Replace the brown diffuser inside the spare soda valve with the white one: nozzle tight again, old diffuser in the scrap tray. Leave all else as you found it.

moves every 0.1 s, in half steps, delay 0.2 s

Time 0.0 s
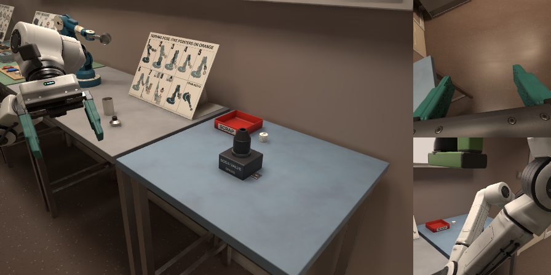C527 R441566370544560433414506449094e363588438

hold
R500494500
R500480500e501480501
R500462500e500464500
R499452499e501454501
R499452499e504454504
R500458500e500458500
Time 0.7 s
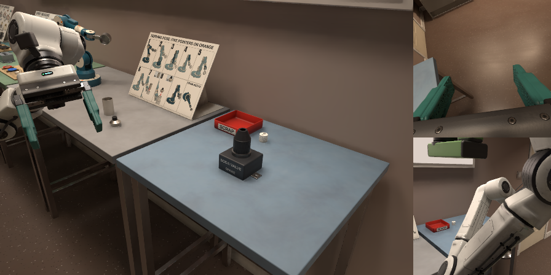C527 R441559370544560433414506449094e364581439

R500472500e492468491
hold
hold
hold
hold
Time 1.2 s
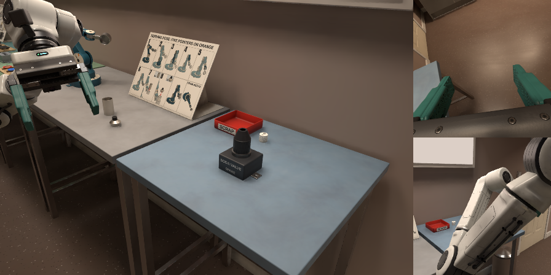C527 R441553370544560433414506449094e363575438

hold
B501500500
B504498500
B508496499
B513495499
B519493499
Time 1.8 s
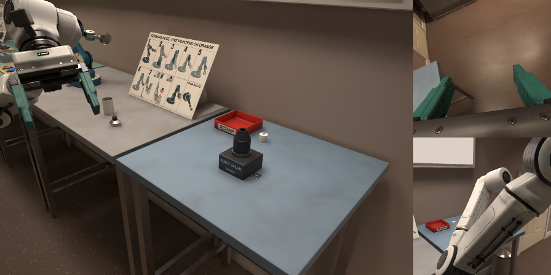C527 R443553371544560433414506449094e365575439

B523490499
B527488498
B531487498
B534486498
B536485497
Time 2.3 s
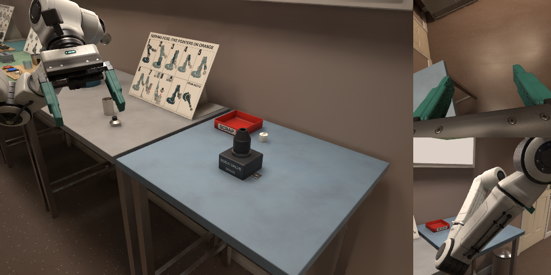C527 R455553376544560433414506449094e379575445

B538484497
B540484498
B540484498
B540483497
B539484497
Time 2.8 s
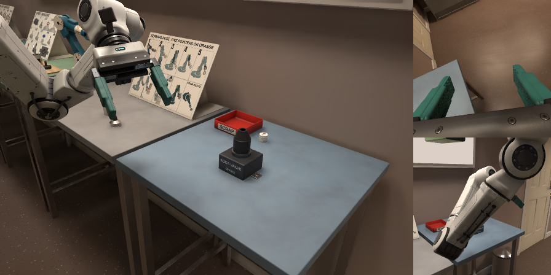C527 R476553384543560433414506450094e401575454

B537485497
B535485498
B533486498
B529488498
B525490498
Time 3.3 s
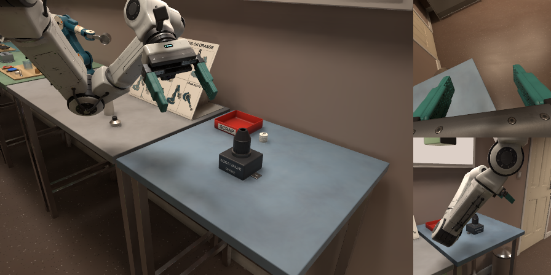C527 R497553392542560432413506451094e422575463

B521492498
B516493499
B511495500
B506498500
hold
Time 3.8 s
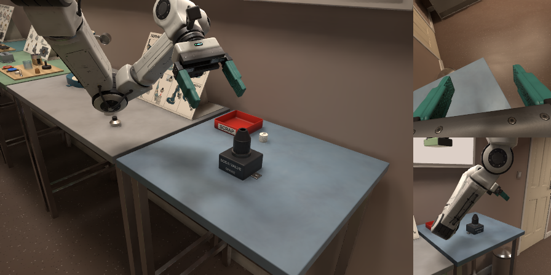C527 R508553397542560432413506451094e432575467

hold
hold
hold
hold
R503500503509506492500
R507502507519514482500
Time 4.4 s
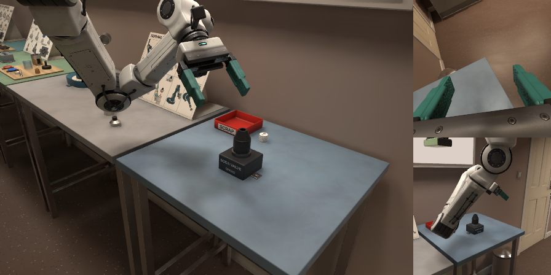C527 R509553397542560432413506451094e433575467

R511502511529522472500
R513504513536528465500
R512504516540532461500
R514504517542534462500e516458543
R517502517543534464500e519452546
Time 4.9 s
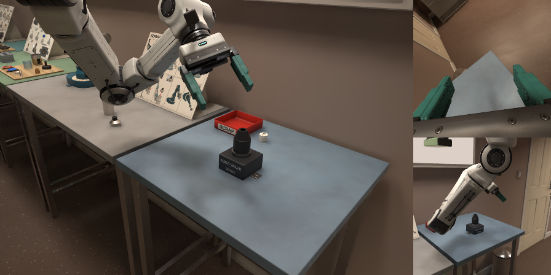C527 R512554400545565439411535472094e436569474

R517504517544536465500
R514504517544538465500
R515504519546538467500
R514502517546538470500
R514502517546538472500e522446537
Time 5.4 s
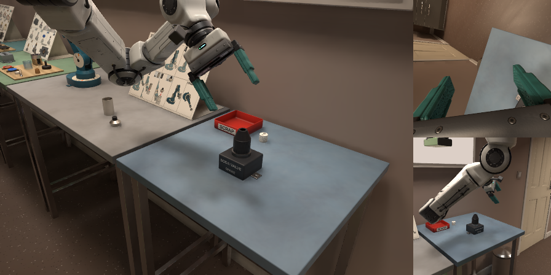C527 R516555404549572451426564521094e441557485

R515504519546540472500e519444534
R515504519547542474500e519444531
R512504519547542477500e519444529
R514504520546542478500e519442526
R515504519544542479500e519442523
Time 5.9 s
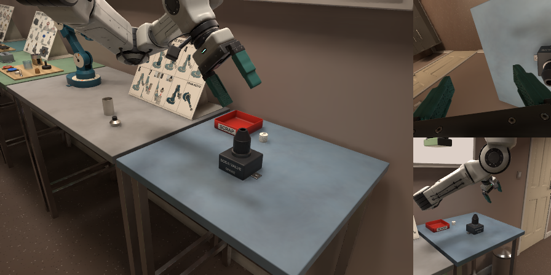C527 R520556409552578465461559571094e447542493

R514506520546542481500
R512506519547544482500
R512506519547546485500
R512504521545546487500
R512504521545546487500e517434512
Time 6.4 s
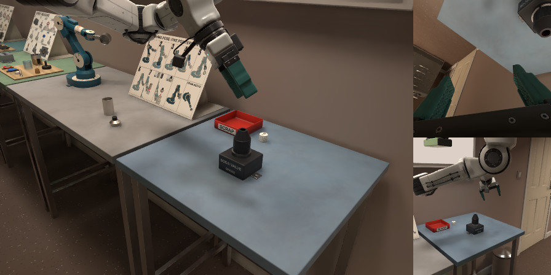C527 R523558414555580477504525597094e452527499

R511506520545546489500e520432509
R512508519545546492500e521434507
R512508521545546492500e518438505
R511506520545548492500e515440504
R511506520544548494500e516442499
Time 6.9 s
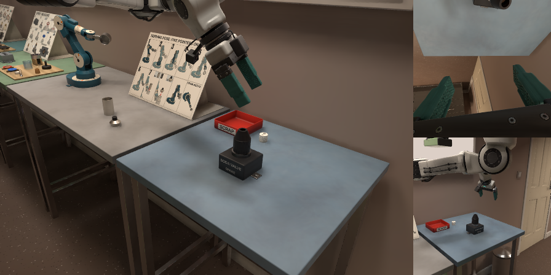C527 R527560420555583488545483588094e456510501

R512508521544548496500e518438496
R511508523542548498500e514438495
R510508521542548498500e517440489
R510508521542548498500e516440490
R510508521542548501500e517444489
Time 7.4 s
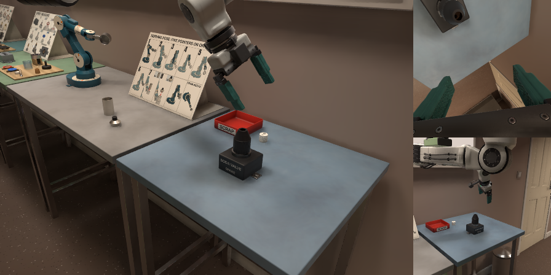C527 R530562426555583496575452546094e461494499

R511510523541550502500e517446483
R510512521541550502500
R508510523541550502500
R508510523540550503500
R508510523541550505500
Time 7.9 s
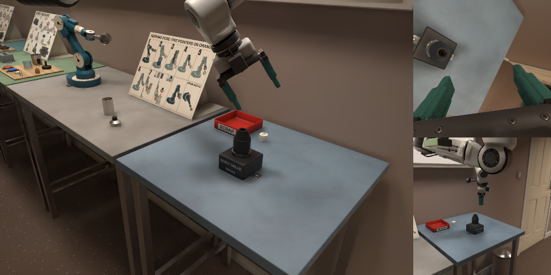C527 R533565432555583504583446488094e465479495

R510510521541550505500
R510510521540550506500e513480487
R510512524540550506500e503502500
R508512523538550508500e503504500
R508512523538550508500e503500497
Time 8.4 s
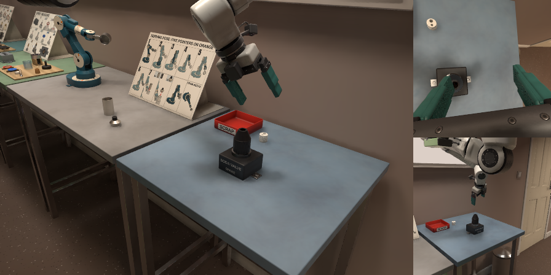C527 R535568438554584509567464435094e469472492

R508510520535546508500e503500500
R508510520532542508500e501506501
R507506516525534506500e499510504
R501506510518524505500e500504500
R500502506510512502500
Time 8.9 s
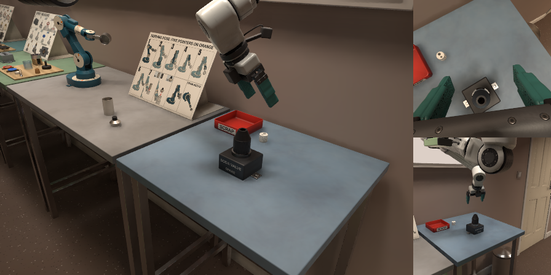C527 R537571443553584514534494406094e469473492

hold
hold
hold
R490514496503512517497e507498496
R479530490505526534491e511506497
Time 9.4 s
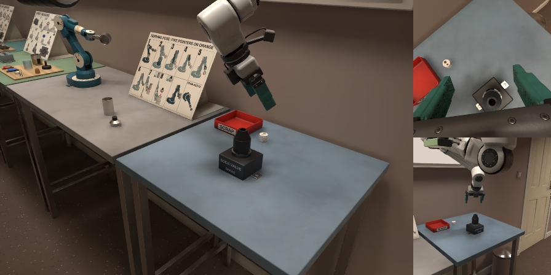C527 R537571444553584515526500404094e469473491

R469542485505540548500e520510492
R461552482502548557486e529514486
R461558482499554557500e531534489
R465562484495554549496
R475562488494544534500
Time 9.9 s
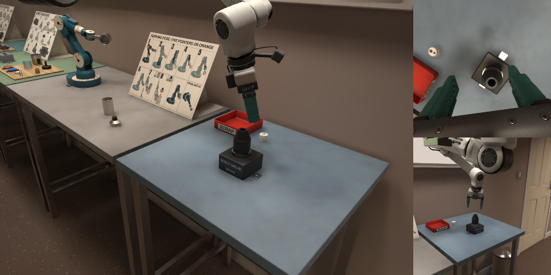C527 R529583441517598505488507401079e475477489

R486562494495534518497
R494560497498526507500e517546495
R499558499501520501500
R500550500501516499500
R500540500500514500500
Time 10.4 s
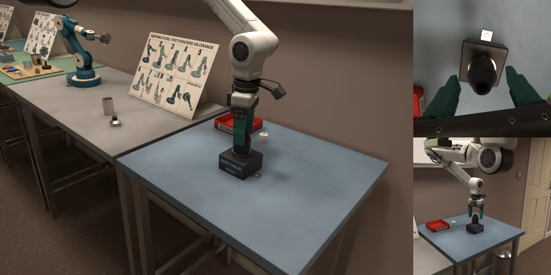C527 R526600439500600500458500409072e480492488

R501524501500508500500
R500508500500502500503
hold
hold
hold
R500500500500500500503
